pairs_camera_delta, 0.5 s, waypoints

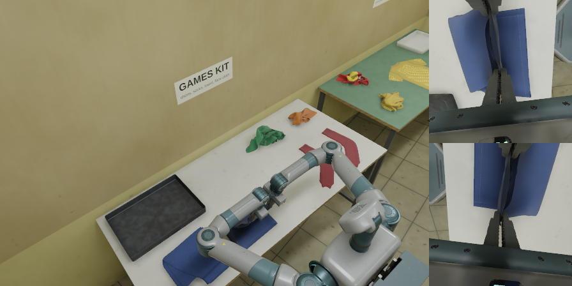R 306 350 1783, -5 61 79, -61 -65 45, 6. L 204 410 1728, -5 61 79, 62 64 -45, 4. Base. Camera 1625, -6 -72 -70

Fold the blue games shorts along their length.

R: position x=+31 y=+47 z=+2 rotation rx=+8.8 ry=-5.2 rz=+4.5 grip=-1 | L: position x=+31 y=+47 z=+3 rotation rx=+8.9 ry=-5.5 rz=+4.9 grip=-4 | base forward=+0 left=+0 turn_left=+0.0
